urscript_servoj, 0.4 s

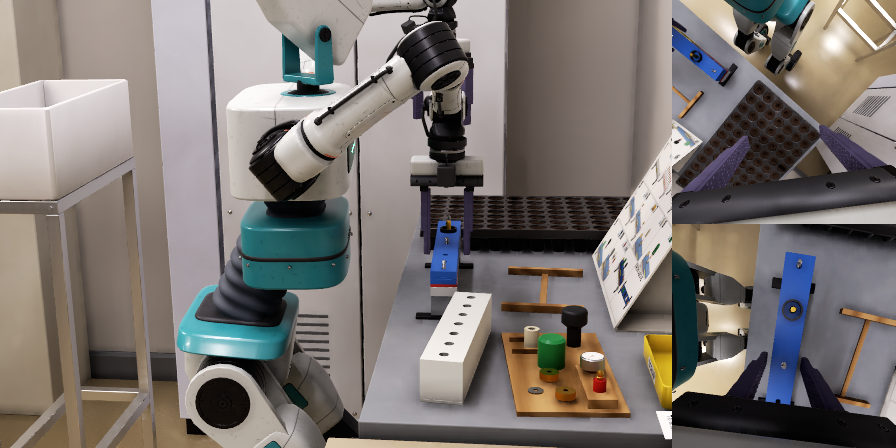R joints 129 19 -114 121 -61 65 1, 319 -50 85, 0 0 -100, 100 -7 0, 60. L joints 7 132 15 110 -43 93 -111, 322 356 261, 0 0 -100, -70 71 0, 128. Torso joints 273. Base. Camera 252 -1898 615, -7 96 -25, 100 7 -3
servoj([2.2496, 0.3395, -1.9942, 2.1071, -1.0598, 1.1410, 0.0151]) # right
rq_move(136) # right
servoj([0.1179, 2.3004, 0.2583, 1.9238, -0.7550, 1.6233, -1.9312]) # left
rq_move(0) # left
set_torso([0.273])
set_base([0.000, 0.000, 0.0000])

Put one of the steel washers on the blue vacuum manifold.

servoj([2.3291, 0.4052, -1.9191, 2.0524, -0.9402, 1.2756, -0.0913]) # right
rq_move(191) # right
servoj([0.1184, 2.2999, 0.2578, 1.9253, -0.7555, 1.6224, -1.9305]) # left
set_base([0.000, 0.000, 0.0003])
